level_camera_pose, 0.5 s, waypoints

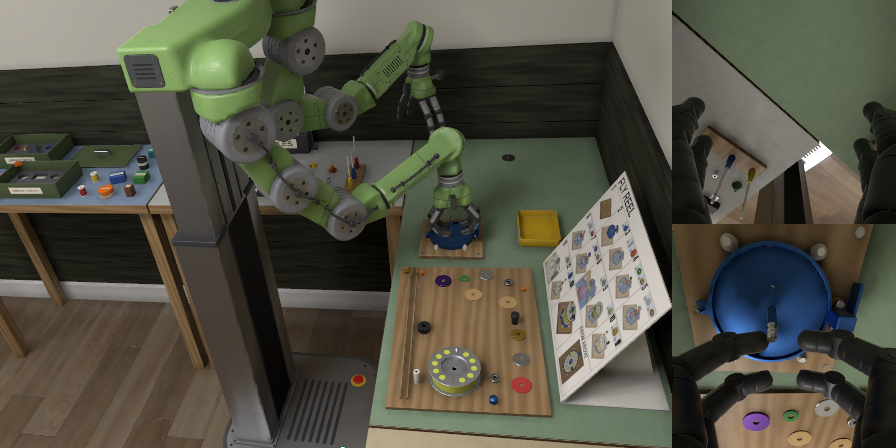R 190 991 1304, 7 100 -3, 100 -7 -6, 20, tips 18 -18 131, 18 18 131, -18 18 131, -18 -18 131. L 146 862 1670, 0 100 0, 54 0 -84, 126, tips 18 74 147, 18 -74 147, -18 -74 147, -18 74 147. Base. Camera 1041, -7 58 81, 99 12 0
R548748576507600497600493494020t500500500i500500500m500500500r500500500 L536716667500600500554500416126t500500500i500500500m500500500r500500500 B500500500

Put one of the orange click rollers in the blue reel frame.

R561748559509599495586494551021 L537716667500600500554500416126
